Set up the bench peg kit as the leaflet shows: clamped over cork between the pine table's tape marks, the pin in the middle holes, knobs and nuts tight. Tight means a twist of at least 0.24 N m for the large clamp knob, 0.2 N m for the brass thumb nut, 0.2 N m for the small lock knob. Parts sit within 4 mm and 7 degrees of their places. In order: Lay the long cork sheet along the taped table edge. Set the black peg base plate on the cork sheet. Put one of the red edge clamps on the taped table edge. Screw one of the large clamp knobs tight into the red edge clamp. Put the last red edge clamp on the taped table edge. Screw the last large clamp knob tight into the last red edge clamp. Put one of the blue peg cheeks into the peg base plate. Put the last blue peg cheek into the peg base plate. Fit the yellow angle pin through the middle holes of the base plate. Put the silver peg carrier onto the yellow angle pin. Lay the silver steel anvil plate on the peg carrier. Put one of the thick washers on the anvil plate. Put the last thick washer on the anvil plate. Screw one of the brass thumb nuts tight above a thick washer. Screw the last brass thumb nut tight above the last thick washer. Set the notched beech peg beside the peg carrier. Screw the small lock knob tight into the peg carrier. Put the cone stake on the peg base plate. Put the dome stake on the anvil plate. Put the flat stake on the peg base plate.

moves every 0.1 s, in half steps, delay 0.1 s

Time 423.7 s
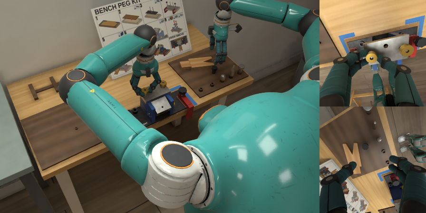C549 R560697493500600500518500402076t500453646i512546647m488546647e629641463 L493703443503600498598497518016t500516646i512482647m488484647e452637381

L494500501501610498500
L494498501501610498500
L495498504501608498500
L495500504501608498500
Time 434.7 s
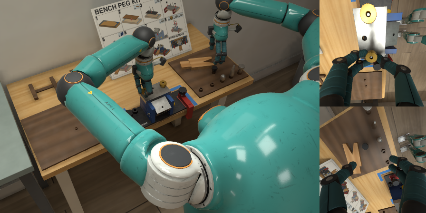C549 R560697493500600500518500402076t500453646i512546647m488546647e629641464 L491703442502600499542498409012t500515645i512481646m488490645e451638380

L509498509501522498500m500512495
L511498508501518498500
Li500529486m500509496
hold
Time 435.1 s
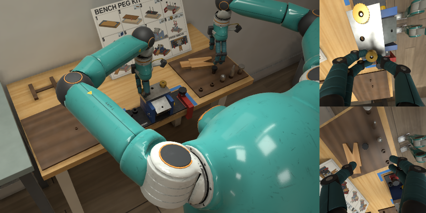C549 R560697493500600500518500402076t500453646i512546647m488546647e629641464 L491704442502600498529498404010t500514645i512481646m488493644e451638380

hold
L508498506
L504500505t500476488i500523490m500506497
Lt500492497i500508498m500502499
Lt500501500i500499500m500499500
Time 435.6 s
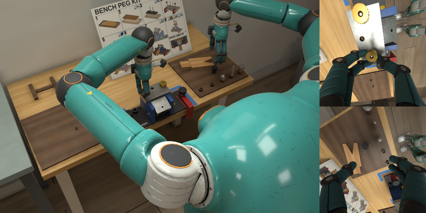C549 R560697493500600500518500402076t500453646i512546647m488546647e629641464 L491704442502600498529498404010t500514645i512481646m488493644e451638380

Lt500502500i500498500m500498500
L505500503t500503500i500497500m500496500
Lt500503499i500496500m500495500
Lt500509500i500492500m500482502
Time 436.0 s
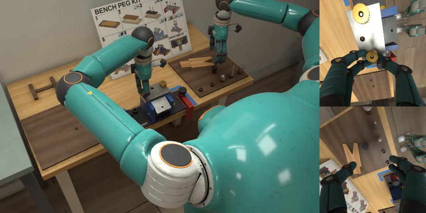C549 R560697493500600500518500402076t500453646i512546647m488546647e629641464 L491704442503600499528498404016t500518645i512478646m488492644e451638380

Lt500510500i500495500m500479503
Lt500506500i500499500m500479502
Lt500502500m500492501
Lm500500501
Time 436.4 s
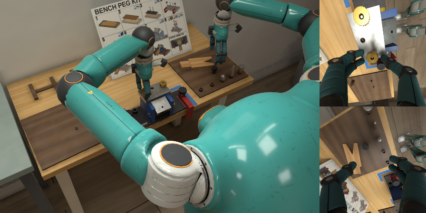C549 R560697493500600500518500402076t500453646i512546647m488546647e629641464 L492704443503600499528498404038t500527645i512473646m488471646e451638380

Lm500504500
hold
Lm500502500
hold
L500500500500498500500
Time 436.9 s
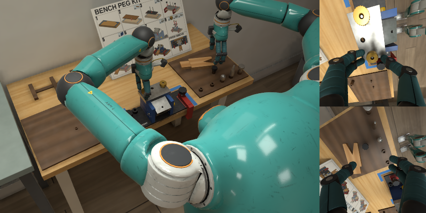C549 R560697493500600500518500402076t500453646i512546647m488546647e629641464 L491704443503600499528498404036t500527645i512474646m488474646e451638380

L502498501502482501500
L504498501502464501500
L507498500503456500500
L507498500503456500500t500497500i500504500m500504500
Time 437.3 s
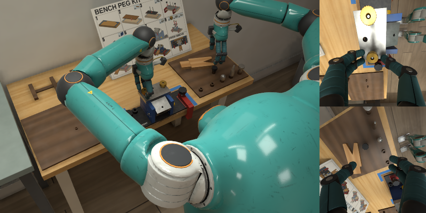C549 R560697493500600500518500402076t500453646i512546647m488546647e629641464 L492703443502600500545499411036t500527645i512474646m488474647e451637380

L503498500501472498500t500496500m500505500
Lt500496500i500504500m500505500
L500500500t500496500i500504500m500505500
Lt500496500i500504500m500505500
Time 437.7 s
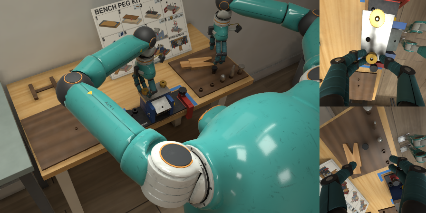C549 R560697493500600500518500402076t500453646i512546647m488546647e629641464 L493703443503600501559499419028t500523645i512478646m488479647e451638380

Lt500496500i500504500m500505500
Lt500496500i500504500m500502500
Lt500496500i500504500m500500499
Lt500501500i500504500
Lt500496498i500503499m500505498
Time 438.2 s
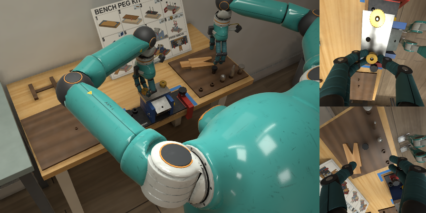C549 R560697493500600500518500402076t500453646i512546647m488546647e629641464 L493703443503600501559499419020t500519645i512482646m488481647e451638380

Lt500484493i500512495m500515495
Lt500481493i500513495m500516495
Lt500480491i500515494m500517494
Lt500479490i500516493m500518493
Lt500479490
Li500517493m500519493
Lt500478489
Lt500477488i500518492m500520492
L500498500500508500500
L500498500500516500500t500476488i500519492m500521492
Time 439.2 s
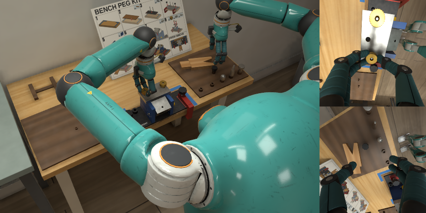C549 R560697493500600500518500402076t500453646i512546647m488546647e629641464 L493703443503600501558499419015t500516644i512485646m488483646e451638380

L500498500500520500500
L500498500500520500500t500475487i500520491m500521491
L500500500500520500500t500472485i500522490m500523490
L500500500500522500500t500472484m500524489
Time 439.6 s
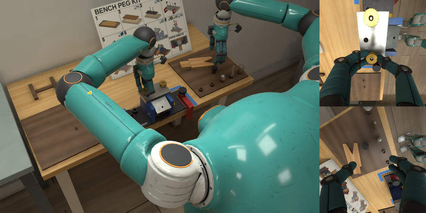C549 R560697493500600500518500402076t500453646i512546647m488546647e629641464 L493703443503600501546499411015t500516644i512484646m488484646e451638380

L500498500500522500500i500523489
L500498500500520500500
L500498500500516500500
L500498500500510500500
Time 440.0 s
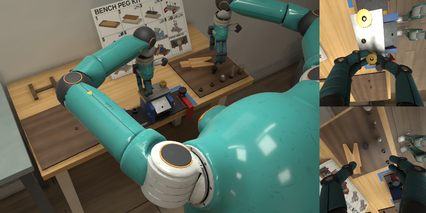C549 R560697493500600500518500402076t500453646i512546647m488546647e629641464 L492703443503600501534500406015t500516644i512484646m488485646e450638380

L500500500500498500500
hold
hold
hold
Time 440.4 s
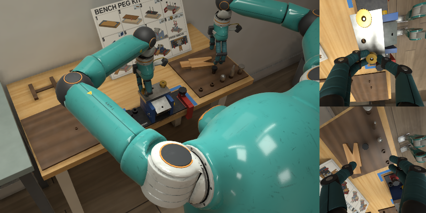C549 R560697493500600500518500402076t500453646i512546647m488546647e629641464 L492703443503600501534500406014t500516644i512484646m488485646e450638380

hold
Lt500477488i500519492m500518492
Lt500491497i500507498m500507498
Lt500501500i500499500m500499500
Lt500502500i500498500m500498500
Lt500503500i500498500m500497500
Lt500503500i500497500m500496500
Lt500507500i500493500m500492500
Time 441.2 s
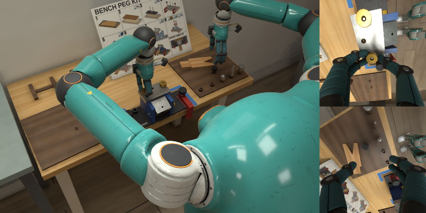C549 R560697493500600500518500402076t500453646i512546647m488546647e629641464 L492703443503600501533500406020t500519645i512481646m488482646e450638380

Lm500492500
Lm500495500
Lt500502501
hold
hold
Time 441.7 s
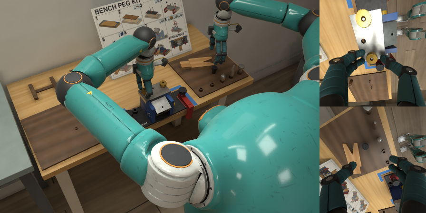C549 R560697493500600500518500402076t500453646i512546647m488546647e629641464 L492703443503600501533500406035t500526645i512475646m488474646e450638380

R492512514 L500474500
R482526529 L500452497501496498500t500496500i500504500m500504500
R473540542 L498462489514468490500t500488500i500511500m500512500
R467548553 L496488478525440479500t500488500i500511500
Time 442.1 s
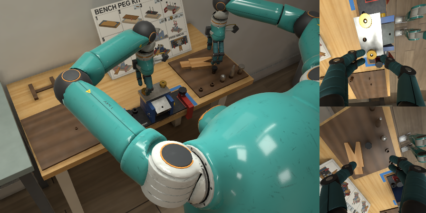C549 R558701497500600499518499402076t500453646i512546647m488546647e626643464 L493697443504600503537501407031t500525646i512476646m488476646e450635380

R462552557 L495498472526424470500t500492500i500511500m500511500
R463550555503498500500 L497498473522420462500t500492497i500506498m500506498
R472542546 L498506472514418456500t500497500i500502500m500503500
R480530535 L496516468506418450500t500493497i500504498m500505498
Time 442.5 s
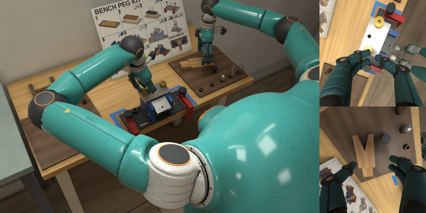C549 R551711508500600499518499402076t500453646i512546647m488546647e612649465 L492695438517596524577502436010t500514645i512487646m488487646e438638364

R490516517 L495522465501418444500t500486494i500511496m500511496
L497526463494416439500t500499500i500501500m500501500
L498528462486416436500t500495498i500504499m500504499e480536415
L498532462481416433500t500508504i500495503m500495503e485534414
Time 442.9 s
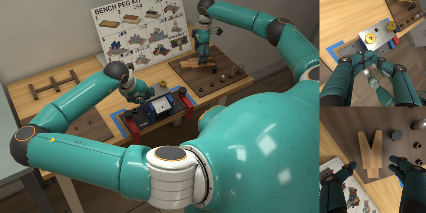C549 R548715513500600500518500402076t500453646i512546647m488546647e606651465 L492700430535584541592460502000t500505642i512493644m488493644e431647346

L497534459478420431500e490536414
R500502500 L497538456476420427500t500507503e495536413
L497538456471422423500
R499496502 L498534457470426422500
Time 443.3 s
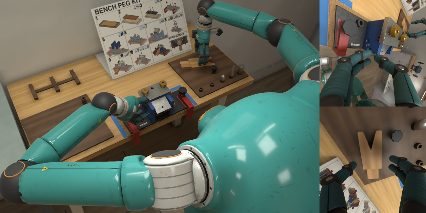C549 R548716512500600500518500402076t500453646i512546647m488546647e606651465 L491706422546572552550430551004t500511645i512489646m488490647e429655327

L500538456465428419500
L500536456463430417500
L498536457463432415500
L500536458463436415500
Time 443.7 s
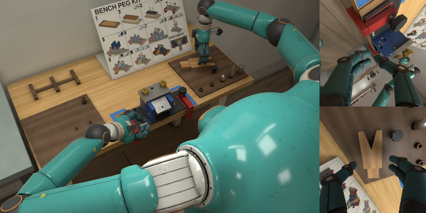C549 R548715513500600500518500402076t500453646i512546647m488546647e606651465 L491714412554554565462447575006t500512645i512489647m488489647e431661310

L500536458462440412500
L502532460464442409500
L502532460466446410500
L501532461467450408500
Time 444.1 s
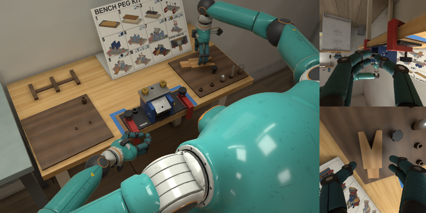C549 R548715513500600500518500402076t500453646i512546647m488546647e606651465 L490721403552537577415510552006t500512645i512489647m488489647e438670294

L501530464469456405500
L503526468474460405500
L502522472478462403500
L502520477481468403500
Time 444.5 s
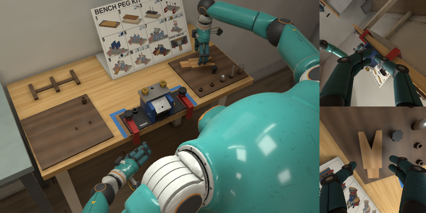C549 R548715513500600500518500402076t500453646i512546647m488546647e606651465 L490727395545520587436575515006t500512645i512489647m488489647e456686278

L502520480486474402500e588550472
L501516481490478410500
L501510488495488445500
L500504497498496482500
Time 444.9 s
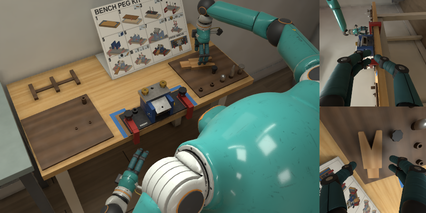C549 R548715513500600500518500402076t500453646i512546647m488546647e606651465 L490731390534501594497600500006t500512645i512489647m488489647e474696271

hold
hold
R496520502499498502500
R493538503
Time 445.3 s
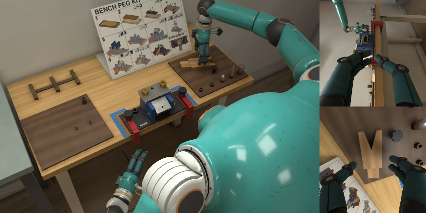C549 R548716513500600500519500402076t500453646i512546647m488546647e606651465 L490731391533500594500600499006t500512645i512489647m488489647e476697270

R494544501
R498540503
R499530502499498502500
R500520500
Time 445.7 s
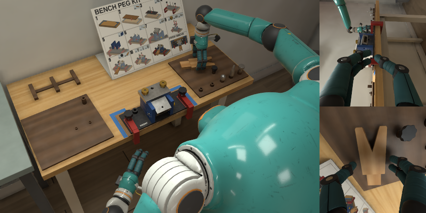C549 R547725513499600499519499402076t500453646i512546647m488546647e603655464 L490731391534500594500600499006t500512645i512489647m488489647e476697270

R500510500
hold
hold
Rt500504500i500496500m500496500
Rt500505500i500495500
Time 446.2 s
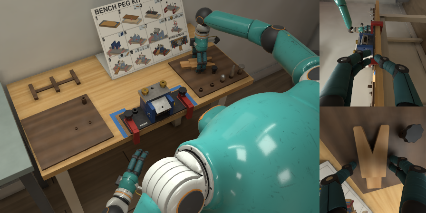C549 R547727513499600499520499402076t500453646i512546647m488546647e602657464 L490731391534500594500600499006t500512645i512489647m488489647e476697270

Ri500495500m500495500
Rt500504500i500495500m500495500
Rt500504500i500495500m500495500
Rt500504500i500495500m500495500
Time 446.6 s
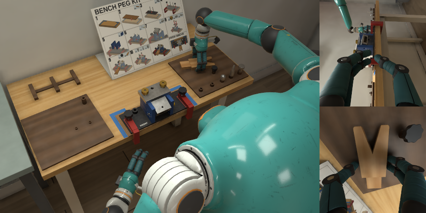C549 R547727513499600499520499402066t500457646i512541647m488541647e602657464 L490731391534500594500600499006t500512645i512489647m488489647e476697270

Rt500505500i500495500m500495500
Rt500505500i500495500m500495500
Rt500505500i500499500m500495500
Rt500505499i500497499m500496499
Rt500514497i500489498m500490498
Rt500523494i500482496m500483496
Rt500525493i500481496m500481496
Rt500525493i500480496m500480496
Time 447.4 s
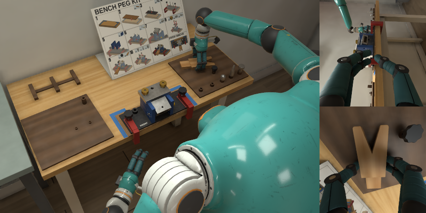C549 R547727513499600499520499402055t500463646i512536646m488536647e602657464 L490731391534500594500600499006t500512645i512489647m488489647e476697270

Rt500525493
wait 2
R498474499
R498450499
R499438502
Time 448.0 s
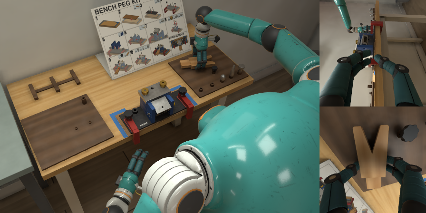C549 R547723513499600499520499402054t500464645i512535646m488535647e603656464 L490731391534500594500600499006t500512645i512489647m488489647e476697270

R502444501e508468506
R500464500e505476503
hold
R500500500
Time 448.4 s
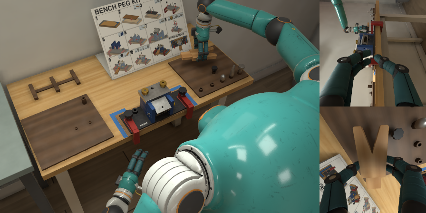C549 R547714513499600499520500402054t500464645i512535646m488535647e604650465 L490731391534500594500600500006t500512645i512489647m488489647e476697270

hold
hold
hold
B497500500
B491500500
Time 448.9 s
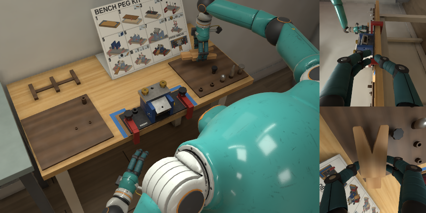C549 R547714513499600499520499402054t500464645i512535646m488535647e604650465 L490731391534500594500600499006t500512645i512489647m488489647e476697270

B488500500
B491500500
hold
hold
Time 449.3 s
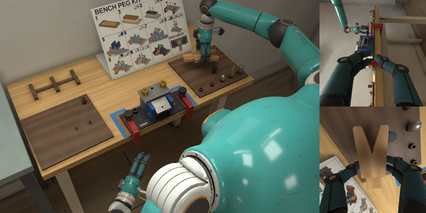C549 R549713509499600499520499402054t500464645i512535646m488535647e606650462 L492731387534500594500600500006t500512645i512489647m488489647e478697267

hold
hold
hold
hold
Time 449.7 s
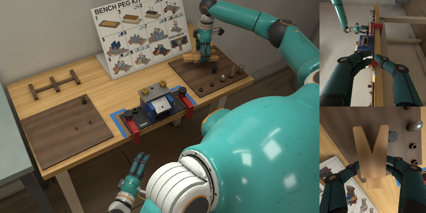C549 R549714510499600499520499402054t500464645i512535646m488535647e606650462 L492731388534501594500600499006t500512645i512489647m488489647e478697267

hold
hold
hold
R499498474502508501500
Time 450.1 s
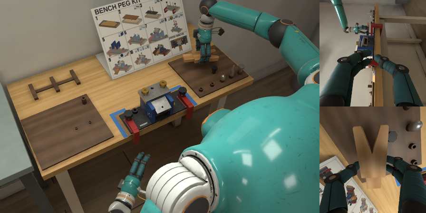C549 R549714510499600499520499402054t500464645i512535646m488535647e606650462 L492731387534500594500600499006t500512645i512489647m488489647e478697267

R497496446503516502500
R496494419505522503500
R494492398507530505500
R493492382508534506500
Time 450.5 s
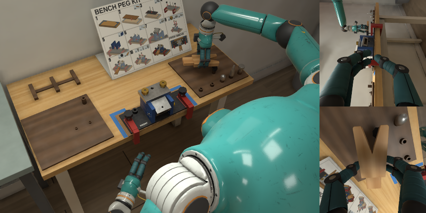C549 R548713502498600501512501401054t500464645i512535646m488535647e615650462 L492731387534500594500600499006t500512645i512489647m488489647e478697267

R492490379507534507500
R492490377506536509500
R492492377504536508500
R491492378504536508500
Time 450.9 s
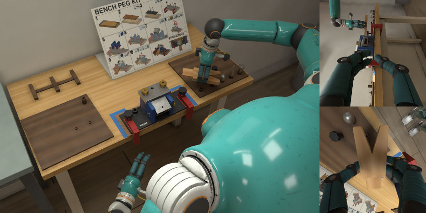C549 R547711474493599510483508402054t500464645i512535646m488535647e625652460 L492731387534500594500600500006t500512645i512489647m488489647e478697267

R487492383506536509500e483514500
R484494391505536511500
R480494400503534510500
R473494403503532510500
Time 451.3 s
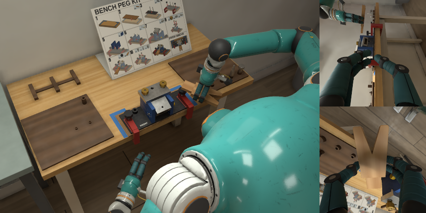C549 R545709451490598516460511409054t500464645i512535646m488535647e622655460 L492731387534500594500600500006t500512645i512489647m488489647e478697267

R462494405503530510500
R445496405502530511500e387506496
R430500409504532512500e369468495
R430506423504532512500e376466485
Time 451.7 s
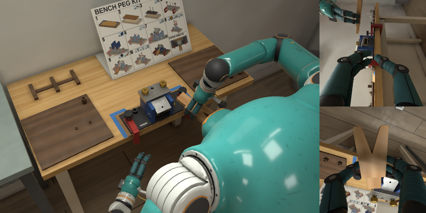C549 R536708427486597522437508423054t500464645i512535646m488535647e603661459 L492731387534500594500600499006t500512645i512489647m488489647e478697267

R438518442502532514500e399480477
R456546459502532514500e432514474
R470566476502528514500
R481566499500518510500
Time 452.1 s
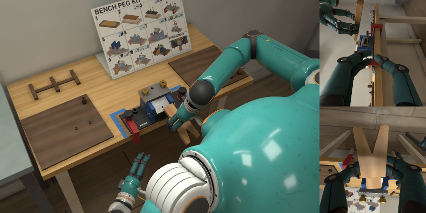C549 R523713414483594528419504441054t500464645i512535646m488535647e581658455 L492731387534500594500600499006t500512645i512489647m488489647e478697267

R488554514499508504500
R495530514
hold
hold
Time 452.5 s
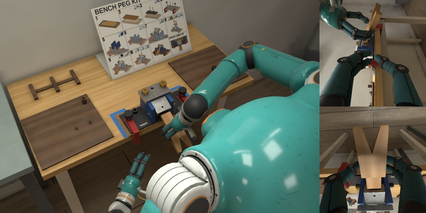C549 R520725415482594530415500448054t500464645i512535646m488535647e581665452 L492731387534501594500600499006t500512645i512489647m488489647e478697267

hold
R499500502
R495500507
R494500508
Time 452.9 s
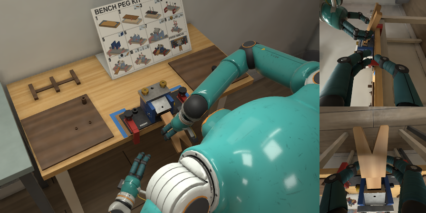C549 R519725415482594530415500448054t500464645i512535646m488535647e581665452 L492731387534500594500600499006t500512645i512489647m488489647e478697267

R494498508
R494498508
R493496510
R495494511
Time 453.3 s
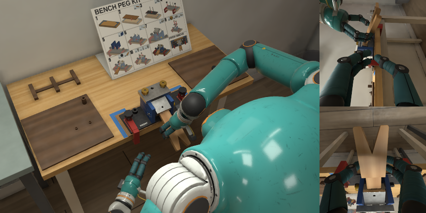C549 R518725417482594530415500448054t500464645i512535646m488535647e581664452 L492731387534500594500600499006t500512645i512489647m488489647e478697267

R496494509
R496496509
R494496508
R494496508
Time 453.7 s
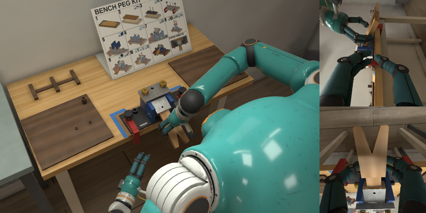C549 R517724419482594530415500448054t500464645i512535646m488535647e582663453 L492731387534500594500600499006t500512645i512489647m488489647e478697267

R494496508
R496496509
R496496509
R494496508
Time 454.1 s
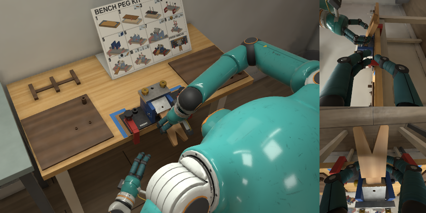C549 R516723421482594530415500448054t500464645i512535646m488535647e582662453 L492731387534500594500600499006t500512645i512489647m488489647e478697267

R494496508502502501500
R494494508
R496494509500500500500
R495496511
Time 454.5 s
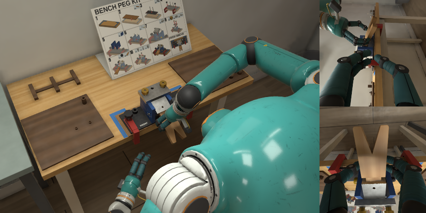C549 R514722423482593531414500448054t500464645i512535646m488535647e582662454 L492731387534500594500600499006t500512645i512489647m488489647e478697267

R493496510
R494496508
R496496509
R497496508
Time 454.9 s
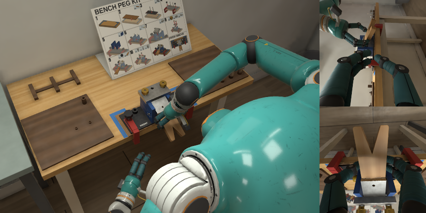C549 R513721425482593530414500448054t500464645i512535646m488535647e582661454 L492731387534500594500600499006t500512645i512489647m488489647e478697267

hold
hold
hold
Rt500513498i500490499m500489499
Rt500501500i500499500m500499500
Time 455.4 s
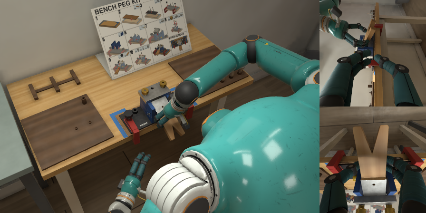C549 R513721426482593530414500448054t500464645i512535646m488535647e582660454 L492731387534500594500600500006t500512645i512489647m488489647e478697267

Rt500498500i500501500m500501500
Rt500497500i500503500m500503500
Rt500497500i500504500m500504500
Rt500493500i500508500m500508500
Rt500492500i500508500m500508500
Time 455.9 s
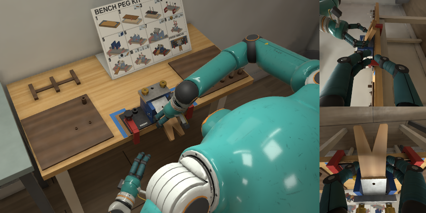C549 R513721426482593531414500448062t500460645i512539647m488539647e582660454 L492731387534500594500600499006t500512645i512489647m488489647e478697267

hold
hold
hold
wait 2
R503478492
